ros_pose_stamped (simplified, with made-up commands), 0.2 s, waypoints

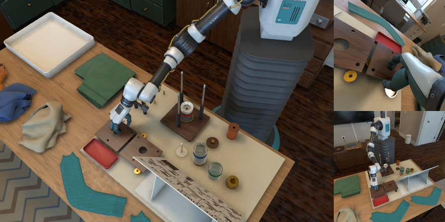R 431 -647 44, 0 0 -100, 75 -67 0, 43, tips 15 18 124, 23 75 126, 6 75 125, -10 40 66, -21 39 59. Base. Camera 1085 -296 1199, -55 -11 -83, -16 99 -3
pose: {position: {x: 0.4306, y: -0.6470, z: 0.0442}, orientation: {x: 0.913, y: 0.408, z: -0.001, w: 0.001}}
gripper: {position: 0.0428}
thumb: {thumb_x: 0.0152, thumb_y: 0.0175, thumb_z: 0.1245}
index: {index_x: 0.0232, index_y: 0.0751, index_z: 0.1256}
middle: {middle_x: 0.0064, middle_y: 0.0755, middle_z: 0.1253}
ring: {ring_x: -0.0097, ring_y: 0.0404, ring_z: 0.0658}
little: {little_x: -0.0214, little_y: 0.0391, little_z: 0.0594}
base: {forward: 0.0000, left: 0.0000, turn_left: 0.000}

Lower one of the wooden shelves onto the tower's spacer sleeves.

pose: {position: {x: 0.4306, y: -0.6467, z: 0.0441}, orientation: {x: 0.913, y: 0.408, z: -0.001, w: 0.000}}
gripper: {position: 0.0348}
thumb: {thumb_x: 0.0152, thumb_y: 0.0214, thumb_z: 0.1244}
index: {index_x: 0.0232, index_y: 0.0691, index_z: 0.1256}
middle: {middle_x: 0.0064, middle_y: 0.0706, middle_z: 0.1253}
ring: {ring_x: -0.0097, ring_y: 0.0403, ring_z: 0.0655}
little: {little_x: -0.0208, little_y: 0.0392, little_z: 0.0587}
base: {forward: 0.0000, left: -0.0001, turn_left: 0.000}
